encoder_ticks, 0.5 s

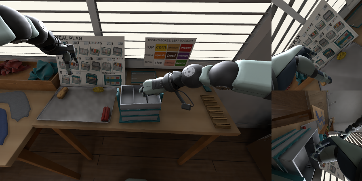R joints 145 37 46 119 10 -17 -98, 459 -29 157, 47 17 -87, -14 98 12, 0, tips 12 34 104, 20 45 105, 4 45 105, -8 36 47. L joints 167 20 9 97 28 -30 -20, 543 296 231, -1 1 -100, -100 -10 1, 54, tips 12 6 104, 13 -83 106, 5 -36 62, -8 -34 55. Torso joints 639. Base. Head 3 46. Camera 134 4 513, 69 3 -72, 5 -100 0
3699,2469,2576,3407,2166,1859,931,0,12,34,104,20,45,105,4,45,105,-8,36,47,3945,2278,2152,3148,2362,1710,1818,54,12,6,104,13,-83,106,5,-36,62,-8,-34,55,639,0,0,2048,2078,2569

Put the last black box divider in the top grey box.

3689,2461,2569,3412,2164,1874,922,0,14,44,101,18,39,103,5,40,102,-8,36,47,3944,2278,2152,3147,2362,1710,1818,54,12,6,105,12,-85,105,5,-37,62,-8,-34,55,639,0,0,2048,2077,2569
